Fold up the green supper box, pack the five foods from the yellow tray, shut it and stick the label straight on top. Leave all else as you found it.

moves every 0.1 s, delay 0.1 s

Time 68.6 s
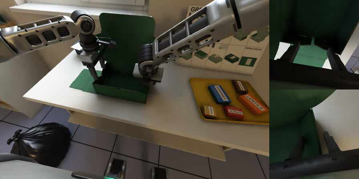C551 R517597342512586550597500477050e554498292 L459589349501600501478501402073e403536303

hold
hold
R501506501500501499460
R501510501500501500460e502509504
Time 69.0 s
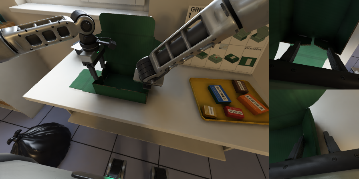C551 R518597342513583554597500477050e554498292 L459589349501600501478501402073e403536303

R501510501499500500500e506511505
R506507501e508509504
Re504506502
R501505502
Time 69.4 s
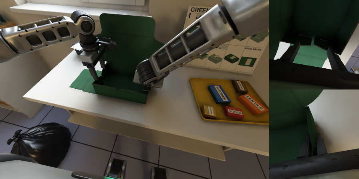C551 R518600341513583555597501477012e556501294 L459589349501600501478501402073e403536303

R501505502499500499497
R501506502
R500510502e502510504
R500514502e504514505
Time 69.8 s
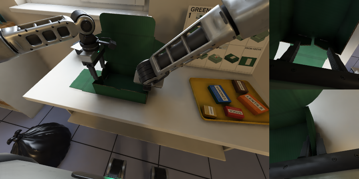C551 R518600341513583555597500477011e556501294 L459589349501600501478501402073e403536303

R500518501e504517506
R499520501e505518506
R499522501e505521506
R499524502e504522506
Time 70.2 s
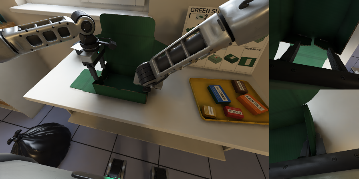C551 R518602342514583554597500476011e559506296 L459589349501600501478501402073e403537303

R499523502
hold
hold
R500522503
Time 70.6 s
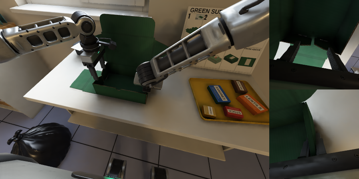C550 R518603342513584553597500476010e560507297 L459589349501600501478501402073e403537303

R500523503e500520505
Re504522505
R500524503
hold
